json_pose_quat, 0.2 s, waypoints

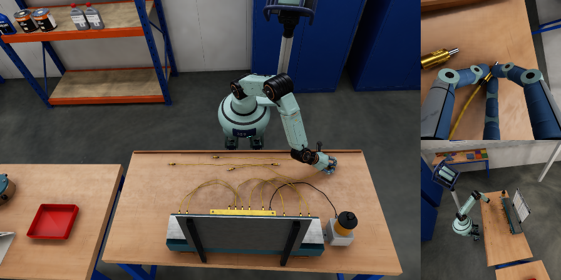R 358 452 16, -15 75 -64, 78 49 39, 7, tips 0 -11 145, 8 5 144, -11 9 146. Base. Camera 1204 -18 1310, -62 -11 -78, -6 99 -10
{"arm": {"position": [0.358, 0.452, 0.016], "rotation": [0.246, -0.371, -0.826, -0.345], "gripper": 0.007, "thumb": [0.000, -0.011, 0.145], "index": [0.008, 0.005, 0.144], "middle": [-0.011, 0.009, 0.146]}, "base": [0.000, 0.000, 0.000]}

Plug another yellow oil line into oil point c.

{"arm": {"position": [0.357, 0.451, 0.014], "rotation": [0.247, -0.371, -0.828, -0.341], "gripper": 0.000, "thumb": [0.000, -0.010, 0.145], "index": [0.008, 0.004, 0.144], "middle": [-0.008, 0.003, 0.143]}}
